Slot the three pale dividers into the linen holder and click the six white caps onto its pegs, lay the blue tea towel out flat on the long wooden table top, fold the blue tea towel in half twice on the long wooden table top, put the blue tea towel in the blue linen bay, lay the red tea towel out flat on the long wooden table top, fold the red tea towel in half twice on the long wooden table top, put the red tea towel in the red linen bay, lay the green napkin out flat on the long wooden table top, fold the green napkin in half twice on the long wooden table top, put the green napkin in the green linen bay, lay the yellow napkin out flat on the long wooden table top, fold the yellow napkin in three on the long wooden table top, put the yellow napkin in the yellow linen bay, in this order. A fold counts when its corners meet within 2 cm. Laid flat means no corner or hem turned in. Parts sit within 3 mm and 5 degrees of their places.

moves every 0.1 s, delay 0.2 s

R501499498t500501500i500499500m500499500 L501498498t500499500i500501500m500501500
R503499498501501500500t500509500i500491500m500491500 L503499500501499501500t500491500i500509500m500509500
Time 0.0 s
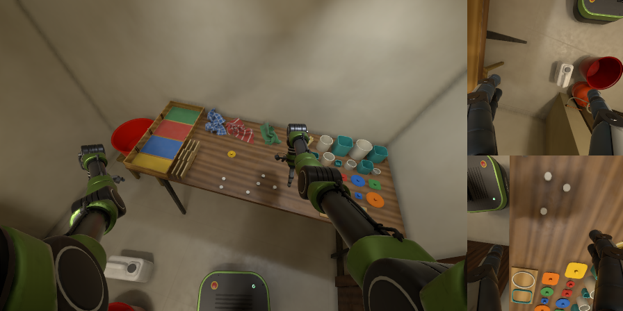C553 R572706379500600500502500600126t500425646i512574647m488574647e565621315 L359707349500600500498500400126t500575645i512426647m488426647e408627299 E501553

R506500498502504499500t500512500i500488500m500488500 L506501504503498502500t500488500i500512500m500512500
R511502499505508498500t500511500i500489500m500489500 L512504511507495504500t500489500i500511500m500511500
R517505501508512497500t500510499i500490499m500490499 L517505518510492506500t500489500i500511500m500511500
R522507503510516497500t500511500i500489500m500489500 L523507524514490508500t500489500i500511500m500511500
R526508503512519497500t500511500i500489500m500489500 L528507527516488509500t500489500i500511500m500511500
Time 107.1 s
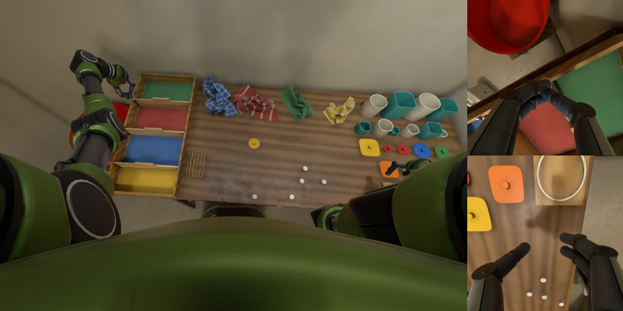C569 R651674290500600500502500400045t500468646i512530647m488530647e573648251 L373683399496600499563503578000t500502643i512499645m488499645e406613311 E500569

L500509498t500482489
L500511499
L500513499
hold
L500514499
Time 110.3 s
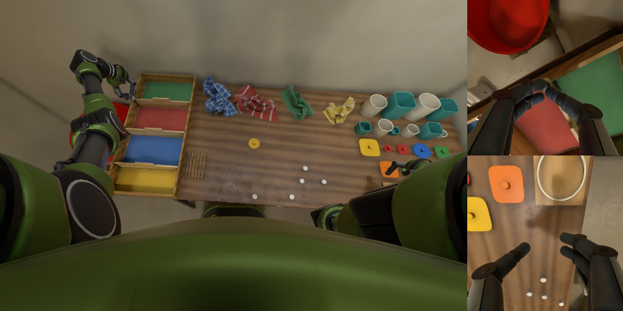C569 R651674290500600500502500400045t500468646i512530647m488530647e573648251 L373683399496600499563503578007t500513644i512489645m488488645e406613311 E500569

Lm500497500
hold
hold
L500501498
L500503498
L500507498
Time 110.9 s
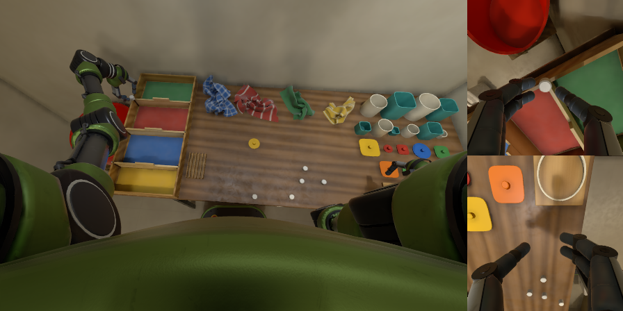C569 R651674290500600500502500400045t500468646i512530647m488530647e573648251 L373683399496600499563503578029t500524646i512477646m488477646e406613311 E500569

L501510499
L501510499
L501508499
hold
hold
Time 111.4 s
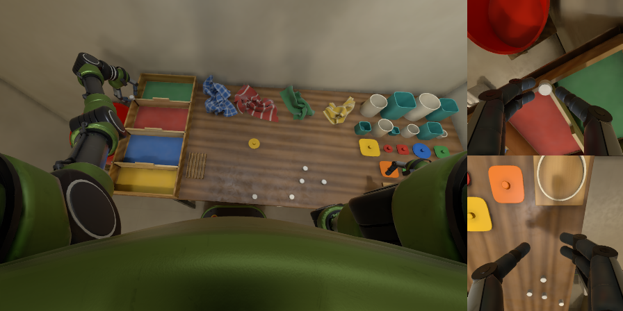C569 R651674290500600500502500400045t500468646i512530647m488530647e573648251 L373686399496600499563503578030t500524646i512477646m488477646e406612312 E500569

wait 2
Lt500495500i500504500m500504500
hold
Lt500495500i500504500m500504500
Lt500495500i500504500m500504500
Lt500495500i500504500m500504500
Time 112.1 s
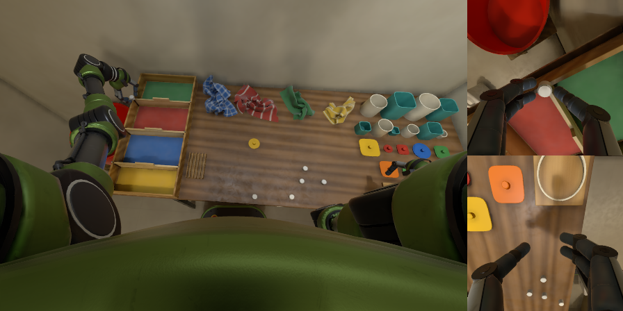C569 R651674290500600500502500400045t500468646i512530647m488530647e573648251 L373687399496600499563503578024t500521646i512480646m488480646e406612312 E500569

Lt500499499i500504500m500504500
Lt500500499i500504500m500504500
Li500499500m500504500
Li500499500m500504500
Lm500504500
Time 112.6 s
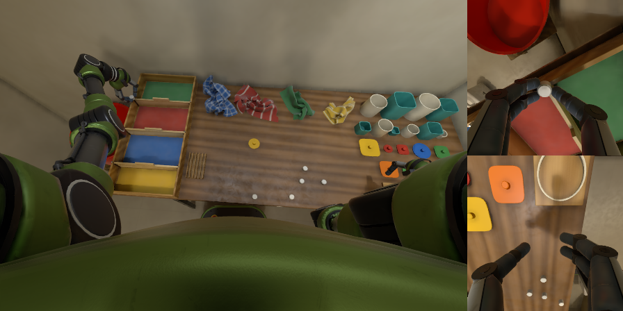C569 R651674290500600500502500400045t500468646i512530647m488530647e573648251 L373687399495600499563503578016t500518645i512484647m488486646e406612312 E500569

Lt500500501m500505500
Lt500498500i500502500m500501500
Lt500498499
Lt500496499i500503500m500501499
Lm500502499
hold
L500499499i500502499
hold
L500499500
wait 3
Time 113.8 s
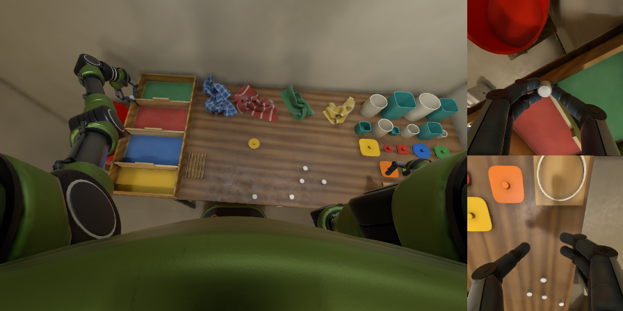C569 R651674290500600500502500400045t500468646i512530647m488530647e573648251 L373687399496600499563503578014t500517646i512485647m488488647e406611312 E500569

L500498499
hold
L500496499
L500495499
L500494499
hold
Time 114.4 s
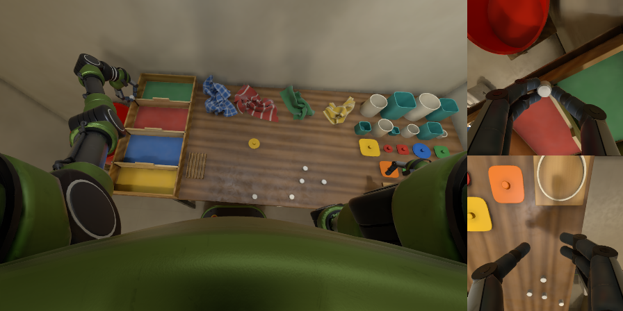C569 R651674290500600500502500400045t500468646i512530647m488530647e573648251 L373687399496600499563503578014t500517646i512484647m488488647e406611312 E500569

L500495499
hold
hold
hold
hold
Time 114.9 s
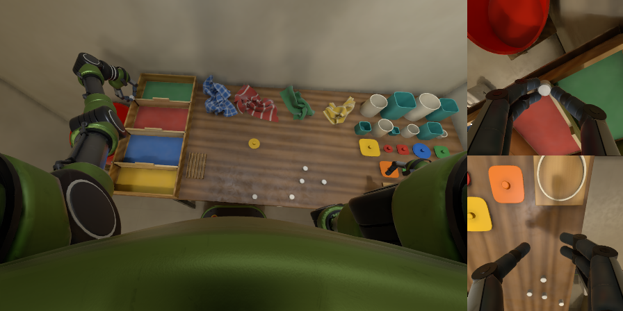C569 R651674290500600500502500400045t500468646i512530647m488530647e574648251 L373686399496600499563503578014t500517646i512484647m488488647e406612312 E500569

L500495499t500498499i500501500
L500491498t500499500m500501500
L500485498t500501500i500499500m500499500
L501480497t500503500i500497500m500497500
L503476496t500511500i500489500m500487500
L508475493500501500500t500511500i500489500m500486500
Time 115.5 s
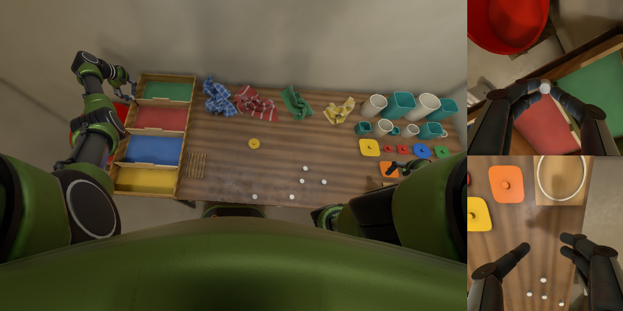C569 R651674290500600500502500400045t500468646i512530647m488530647e573648251 L373683399495600499563503578013t500516645i512485647m488488647e406613311 E500569

L519478486499503500500t500508500
L530483477499506500500
L542489466499508499500
L549494458500509499500
L554498452500510499500
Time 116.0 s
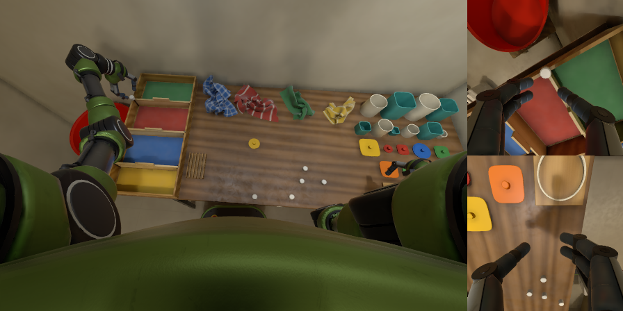C569 R651674290500600500502500400045t500468646i512530647m488530647e574648251 L377675396495600499565504576037t500528646i512474647m488474647e410619307 E500569

L556500451500510499500
L558500450499510498500
L558500451499510498500
L557499451499511498500
L556499450499511498500
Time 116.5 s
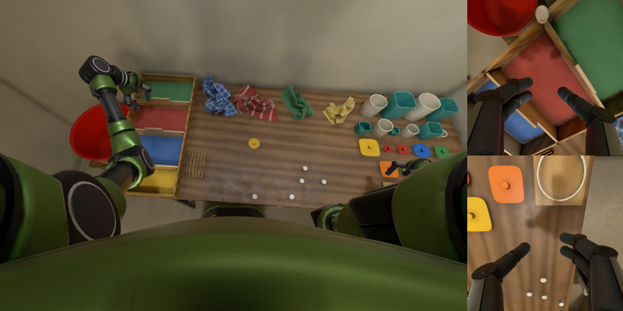C569 R651674290500600500502500400045t500468646i512530647m488530647e573648251 L397674380496600500574503567038t500528646i512473647m488473647e422636291 E500569

L556499450499511498500
L556500451499510499500
L557500451499510499500
L558500451499510499500
L558499451500511498500
